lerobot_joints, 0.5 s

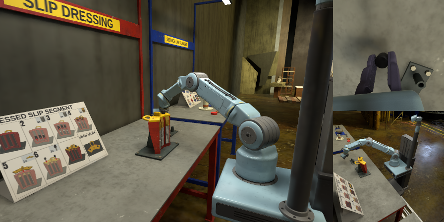R joints 34 60 4 57 -35 49 -151, 673 -431 69, 21 -37 -91, -87 -50 -1, 21. Torso joints 479. Base. Camera 66 818 440, 41 -88 -22, -91 -42 0
{"j1.pos": 34.0, "j2.pos": 60.2, "j3.pos": 4.0, "j4.pos": 57.4, "j5.pos": -34.9, "j6.pos": 48.6, "j7.pos": -151.1, "grip.pos": 29, "t1.pos": 478.7, "forward.pos": 0.0, "left.pos": 0.0, "turn_left.pos": 0.0}

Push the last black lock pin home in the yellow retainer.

{"j1.pos": 29.5, "j2.pos": 45.9, "j3.pos": 1.4, "j4.pos": 70.4, "j5.pos": -33.2, "j6.pos": 51.0, "j7.pos": -149.7, "grip.pos": 0, "t1.pos": 478.7, "forward.pos": 0.0, "left.pos": 0.1, "turn_left.pos": 0.0}
